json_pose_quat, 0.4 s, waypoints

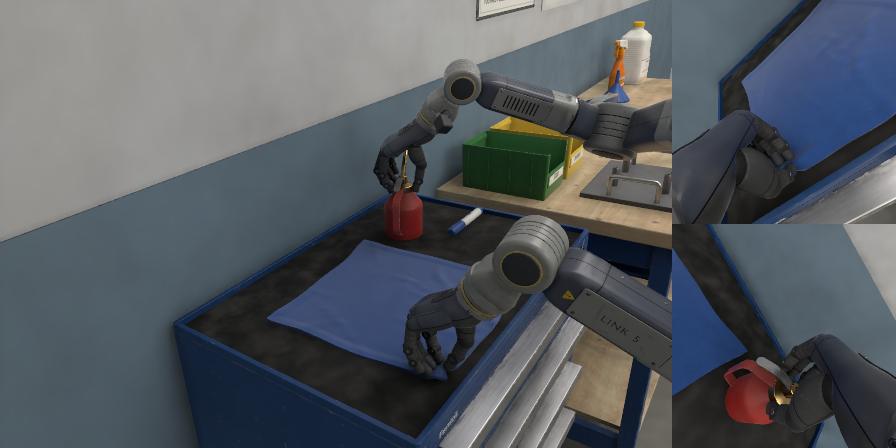R 465 -599 111, -5 -14 -99, 94 -34 0, 34, tips 15 21 125, 21 68 125, 4 72 126, -13 62 122, -28 64 109. L 512 -166 16, 0 0 -100, -68 74 0, 4, tips 16 -38 123, 21 -56 125, 4 -59 124, -12 -55 122, -27 -57 109. Camera 707 439 515, -9 -91 -41, -99 13 -6
{"right": {"position": [0.465, -0.599, 0.111], "rotation": [0.040, 0.816, 0.573, -0.060], "gripper": 0.034, "thumb": [0.015, 0.021, 0.125], "index": [0.021, 0.068, 0.125], "middle": [0.004, 0.072, 0.126], "ring": [-0.013, 0.062, 0.122], "little": [-0.028, 0.064, 0.109]}, "left": {"position": [0.512, -0.166, 0.016], "rotation": [0.001, 0.363, -0.932, 0.002], "gripper": 0.004, "thumb": [0.016, -0.038, 0.123], "index": [0.021, -0.056, 0.125], "middle": [0.004, -0.059, 0.124], "ring": [-0.012, -0.055, 0.122], "little": [-0.027, -0.057, 0.109]}}

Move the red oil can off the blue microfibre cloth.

{"right": {"rotation": [0.040, 0.814, 0.576, -0.059], "gripper": 0.061, "thumb": [0.015, 0.005, 0.124], "index": [0.021, 0.086, 0.125], "middle": [0.004, 0.088, 0.125], "ring": [-0.013, 0.085, 0.122], "little": [-0.029, 0.088, 0.109]}, "left": {"position": [0.512, -0.165, 0.015], "rotation": [-0.001, 0.370, -0.929, 0.000], "gripper": 0.000, "thumb": [0.016, -0.043, 0.122], "index": [0.021, -0.052, 0.124], "middle": [0.004, -0.056, 0.124], "ring": [-0.012, -0.052, 0.122], "little": [-0.027, -0.054, 0.109]}}
